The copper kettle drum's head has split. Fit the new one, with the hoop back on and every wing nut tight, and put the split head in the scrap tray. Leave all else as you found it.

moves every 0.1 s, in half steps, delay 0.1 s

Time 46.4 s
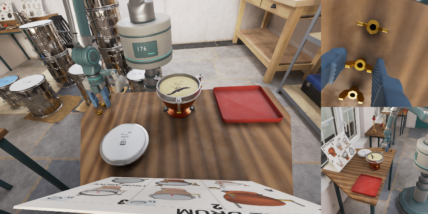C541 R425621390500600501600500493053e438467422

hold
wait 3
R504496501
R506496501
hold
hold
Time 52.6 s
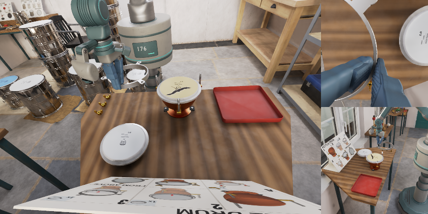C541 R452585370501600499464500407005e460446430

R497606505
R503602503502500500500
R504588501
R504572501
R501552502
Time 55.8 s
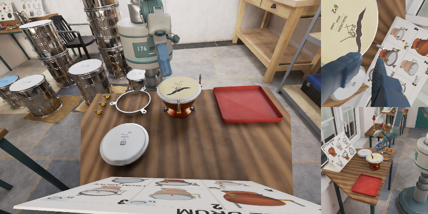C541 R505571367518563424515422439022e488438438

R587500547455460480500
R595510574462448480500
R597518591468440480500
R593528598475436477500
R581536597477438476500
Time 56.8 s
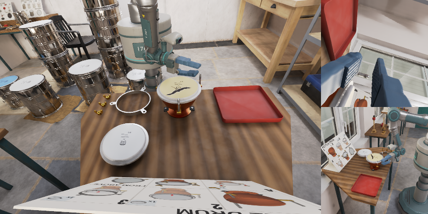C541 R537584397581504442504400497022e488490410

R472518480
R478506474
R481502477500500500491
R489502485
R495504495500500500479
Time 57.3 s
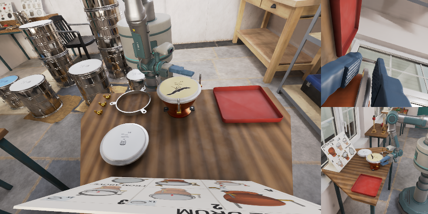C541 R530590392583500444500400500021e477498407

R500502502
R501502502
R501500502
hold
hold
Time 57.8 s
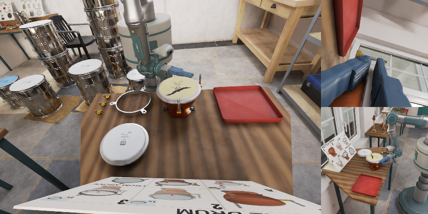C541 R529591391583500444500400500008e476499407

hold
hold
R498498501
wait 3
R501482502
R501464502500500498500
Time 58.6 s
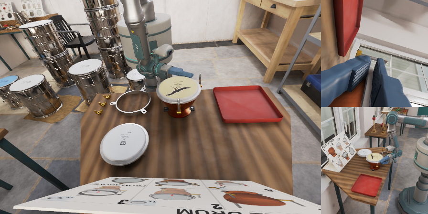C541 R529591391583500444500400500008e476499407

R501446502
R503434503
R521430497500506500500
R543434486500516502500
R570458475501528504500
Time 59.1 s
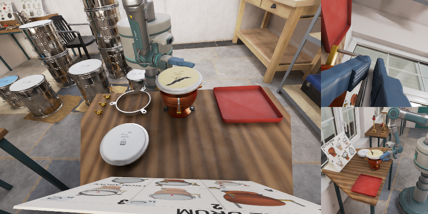C541 R531577391582500443500400499008e479484410

R588484469503536505500
R597498467503540505500
R595498468503542503500
R592496472505540503500
R589496473505540503500
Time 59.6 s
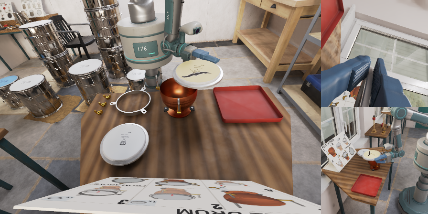C541 R553573382562505422503400496008e518475425

R585498472505540503500
R585498472505538503500
R585498472507536504500
R585500474508536502500
R583504476508536502500
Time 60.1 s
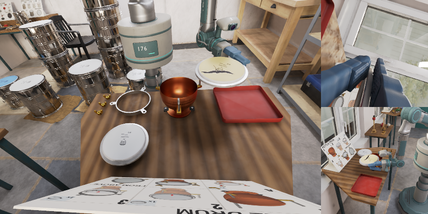C541 R577572374532510406503401490008e543472447

R583512476510536502500
R583528476516534502500
R579550481523532500500
R559576488531522500500
R536592495533512500500
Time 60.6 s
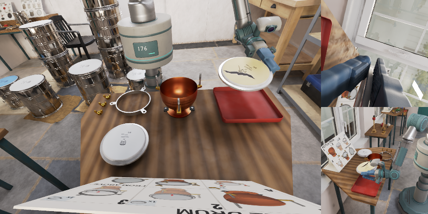C541 R599579367500522402499402478008e555484457

R515580498527504499500
R504558501519500499500
R497528503511500499500
hold
hold
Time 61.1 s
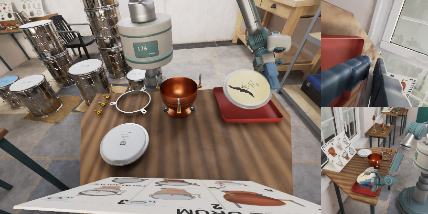C541 R604597367495542409497409458008e557495456

hold
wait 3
R496496501
hold
hold
hold
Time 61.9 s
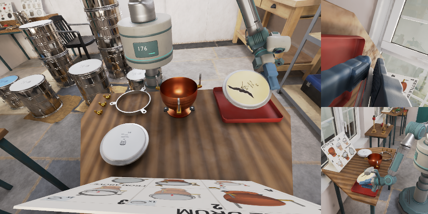C541 R603597367495542409497409458008e557494456

R500514502504498501500
R501532502506498501500
R501542502506500501500
R500542502506500501500
R500534502
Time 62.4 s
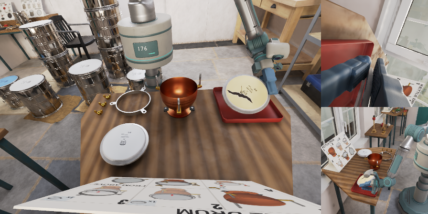C541 R604604367494546411498411454008e557499455

R498526501504500499514
R498514501507500498504
R496506501511500499510
R496502501515500500500
R498500501516500500513
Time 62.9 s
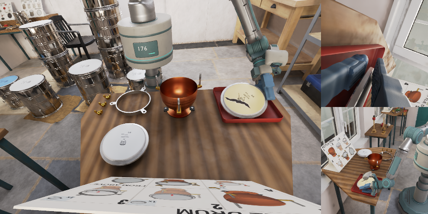C541 R604610366495552414497414449013e557503454

R498500500521500499500
R498502500525500498508
R498502501525500498500
R499498506523500498500
hold
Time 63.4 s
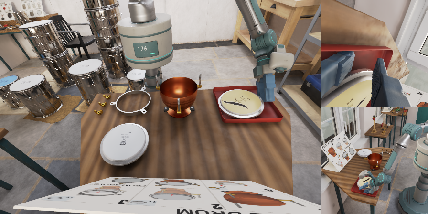C541 R604612366495568427496426432034e554498451

R499496504504500499500
hold
R498496501
hold
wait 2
R498496516
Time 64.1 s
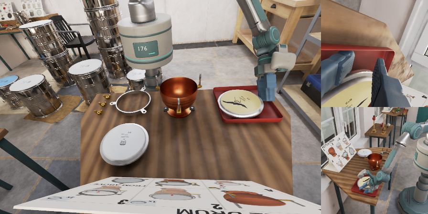C541 R604611367495571429496429429034e553496450

R498496532
R500492541
R501482537500500500497
R499458529496500501500
R497432520494500500493
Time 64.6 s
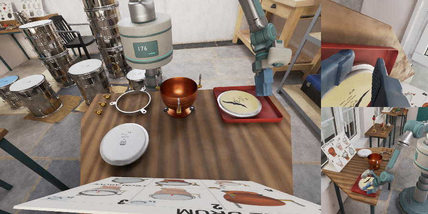C541 R605609374496570429496429430034e555492454

R490406514490498499500
R478396507485496500500
R450404495481490501500
R423420485477482500500
R401434477475478500500
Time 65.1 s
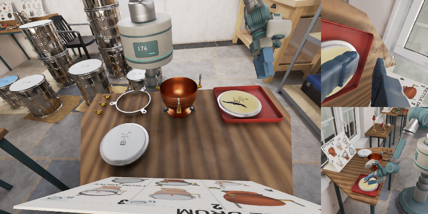C541 R598586376500560420500420440027e551472458

R395444475473476499503
R393452473476476498503
R395458473478474497503
R395462475481474495495
R396468480483474496500
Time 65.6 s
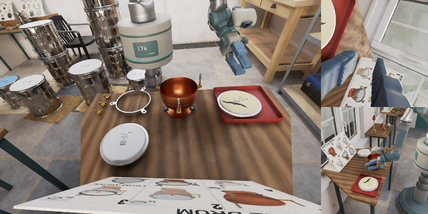C541 R570573369521542412510409459030e535457450

R400472481487472495500
R399480483491472496500
R399484483493472496500
R399488483494470499500
R399492485496470499500
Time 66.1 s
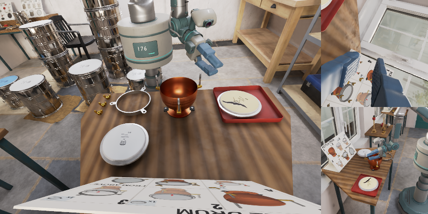C541 R544567364545533417515405471024e511453435

R398494487498470500500
R400496487500468500500
R398496487500468500500
R395498484500468500500
R395498484500468500500
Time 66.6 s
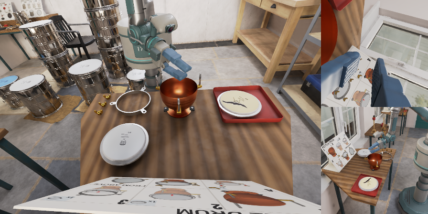C541 R518566360566532432522405477025e477452425

R394506486500466500500
R395514490500466500500
R399530493500466500500
R403544494501466502500
R408566495501466502500
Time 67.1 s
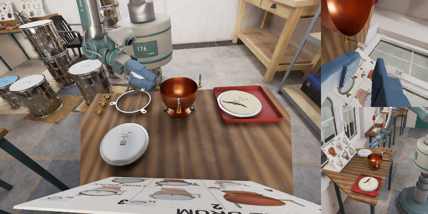C541 R490571357583532455528405485025e448461422

R418582500501468502500
R433590504501474502500
R447584505499478504500
R464568505499484504500
R474548504500490502500
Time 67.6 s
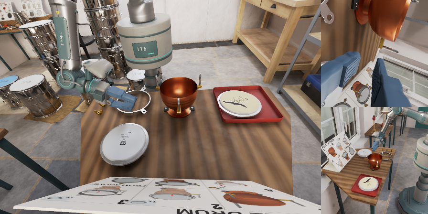C541 R470593357591534478533406492025e432487417

R487524503
R498506501500498502500
hold
hold
hold
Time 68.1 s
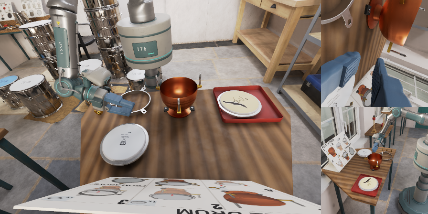C541 R468598357592535481534406493025e429495416

hold
hold
R506496501
hold
R503498503
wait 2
R501516502
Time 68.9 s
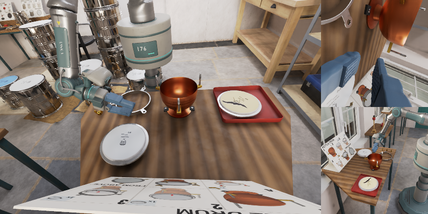C541 R468598357592535481534406493025e430495416

R500534502500502498500
R500550500
R500552498
R500544494
R499528487
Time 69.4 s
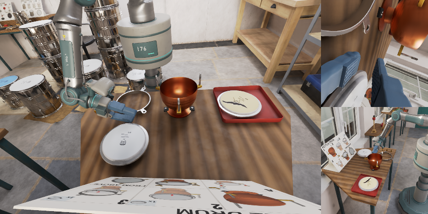C541 R468609356592534481533406493025e429505415

R498512483
R498502483
R499498489
hold
hold
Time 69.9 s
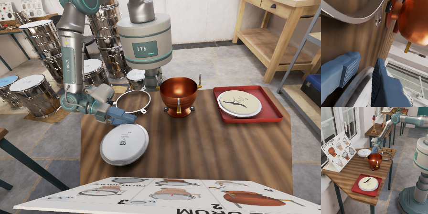C541 R467612352592534481533406493024e429512415

R500496498500500500497
R499496496500500500487
R499500498
R502502500500500500483
hold
hold
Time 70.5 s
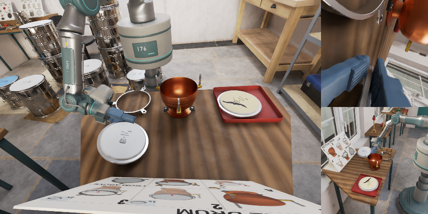C541 R467612351592534481533406493009e429513415

hold
R501496502
R501492502499500496500
R501486502498500491500
R500482502497500487500
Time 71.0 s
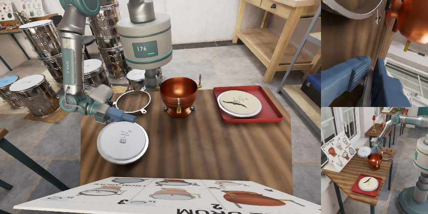C541 R467611352593531481531405493008e429513415

R500476500496500484500
R501472502495500480500
R501464502495500478500
R500444502494500474500
R498418501493500471500
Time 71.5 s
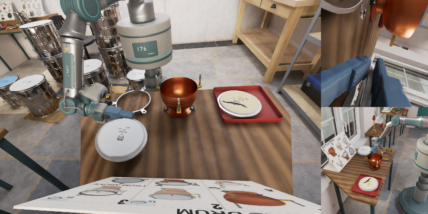C541 R467604351597515480514401496008e428518416

R497398503495500478500
R501382504497500487500
R514376510498502493500
R530380520499504498500
R560402538500508498500
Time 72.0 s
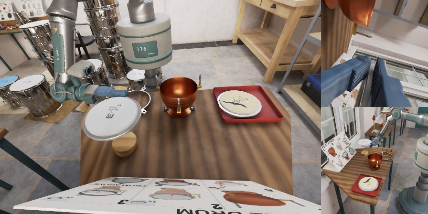C541 R468576352597500477500400500008e427501417

R587430555500512500500
R603456565498514500500
R606474568498516500500
R608486571500516500500
R608492571500516500500
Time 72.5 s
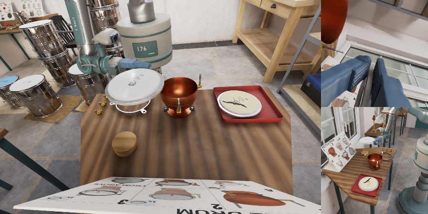C541 R491562367593500464500400500008e439473419

R608498571500516500500
R606504570500516500500
R604512570500516500500
R598524568500516500500
R579548555500514500500
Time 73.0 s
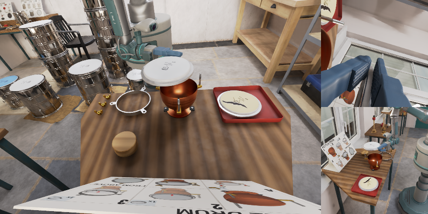C541 R519564385586500449500400500008e460468416

R552570538500508500500
R526568519500504498500
R507552506
R499526504
R499508504
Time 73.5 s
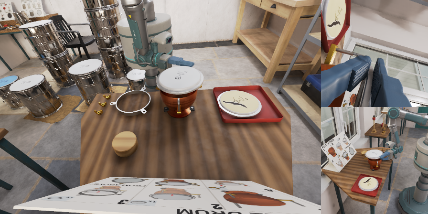C541 R529579392583500444499400499008e476486409

hold
hold
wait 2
R498498501
hold
R498498501
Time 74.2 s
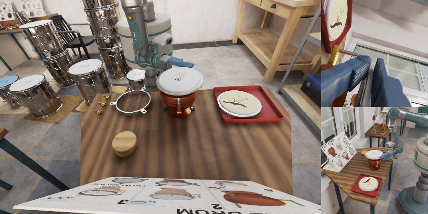C541 R529580392583500444500400499008e476487409

hold
hold
hold
R497512503498500501500
R495526505
R495532505
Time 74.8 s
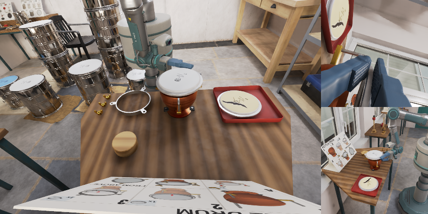C541 R529582392583500444500400500008e476488409

R495530505
R497526503
R498520501
R500514500
R500512502
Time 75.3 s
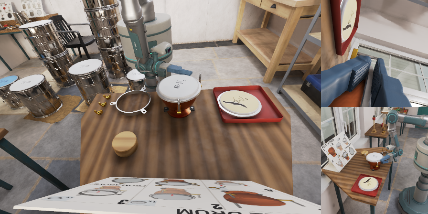C541 R528589392583500444500400500008e475497407

R500506502
hold
hold
R500498502500500500514
R500498502500500500511
hold
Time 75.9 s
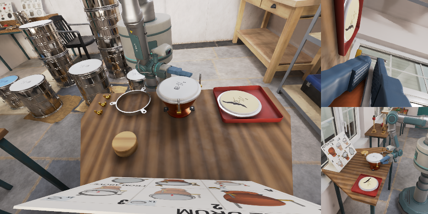C541 R528591392583500444501400500008e475498407

hold
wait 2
R501496504500500500503
R510494519
R521490530
R537472526503502505500
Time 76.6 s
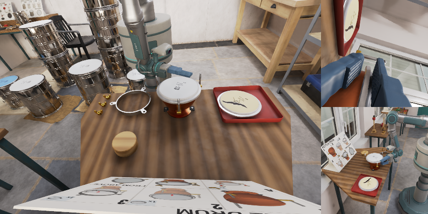C541 R529590394583500444501400500019e476498407

R546450507506504510500
R537432483511514515500
R515426456515528520500
R470436431519544521500
R428454411522558520503
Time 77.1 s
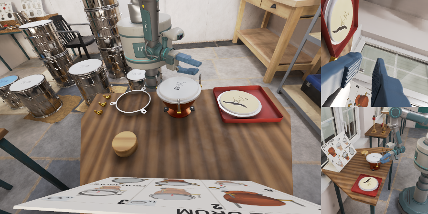C541 R537578392576514436511401492022e492476415

R402468405526564519500
R395476409530564518500
R399486433539554518495
R408496458545542518500
R418506481547530516500
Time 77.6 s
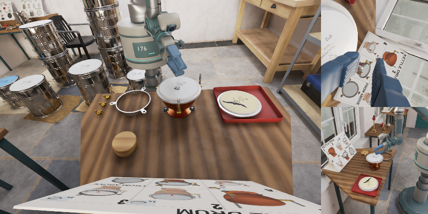C541 R515570370532544416515410459024e492447431

R428514498550520515500
R433518506552516513500
R432516507552514513500
R434516508551512511500
R436516508552512507500
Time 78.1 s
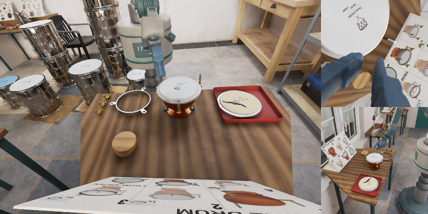C541 R496574368511580441514440421020e483434442

R430522509552516507500
R419528508550522505500
R402542506545532501500
R391556505539540500500
R388568502527544499500
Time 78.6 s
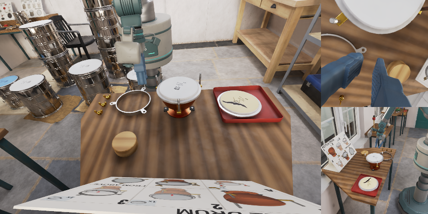C541 R476581370501598481499481402020e473439436

R395576498517546498500
R416580499511540499500
R436582498506530500500
R463570499504518501500
R485552500
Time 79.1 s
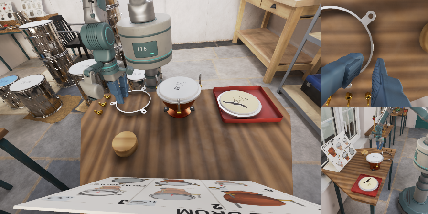C541 R451602369501600499463500407020e458458422

R500526502
R501506502498500501500
R501498502
hold
hold
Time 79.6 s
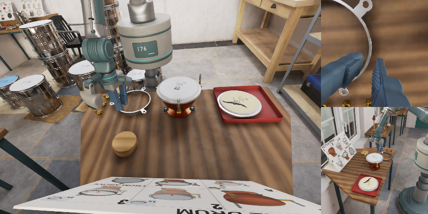C541 R449609369500600499460500408020e457463419

hold
hold
R503498503
hold
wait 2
R500520506
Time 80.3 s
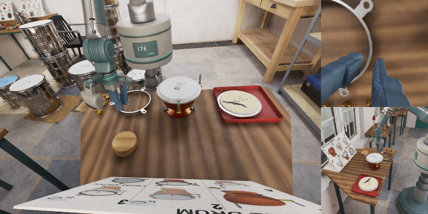C541 R449609369500600499460499408020e457463419

R499544510500502500503
R500554508500502500503
R499544504500500500503
R500524502500500502503
R500506500500500502496
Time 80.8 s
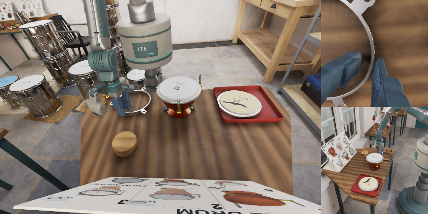C541 R449620370500600500459500409023e456471415

hold
R501496502
hold
hold
hold
R502498507500500498494
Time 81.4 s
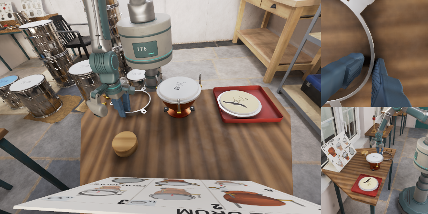C541 R449621370499600500459500409019e457472415

R503498511500500498481
R501498511
hold
R501498504500500500500
R501496502
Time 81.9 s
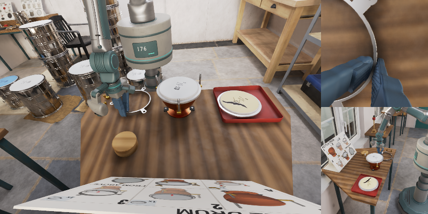C541 R449621371500600500459500409005e456471415

R501482502
R501462502
R502436500
R500416500
R500398502
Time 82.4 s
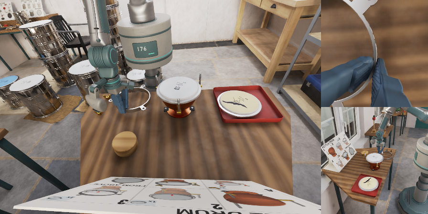C541 R450614372500600499459499409005e457466418

R501390502
R506388501502498499500
R517394498502492499500
R544410490502480500500
R570430483502468500500
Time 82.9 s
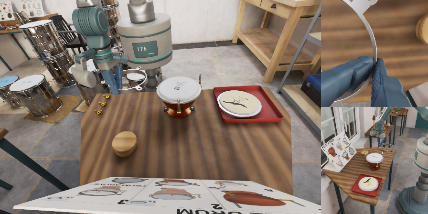C541 R451587371500600499462499408005e459447430

R592460478502458500500
R603482477502452499500
R606494480502450499500
R606494481502450499500
R607494486500450498500
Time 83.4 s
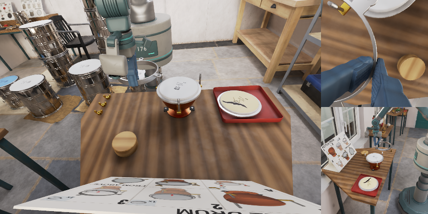C541 R474578365499600499500499400005e473444431

R608496490500448498500
R609496495502448499500
R609494495502448500500
R606494498502448500500
R605496502500446498500
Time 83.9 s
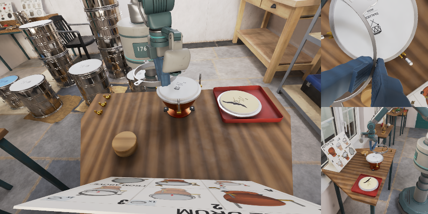C541 R503578362500600499547500412005e488447430

R600498503500448498500
R592500505502452500500
R566510507502464500500
R540516506500478500500
R516512504500490500500
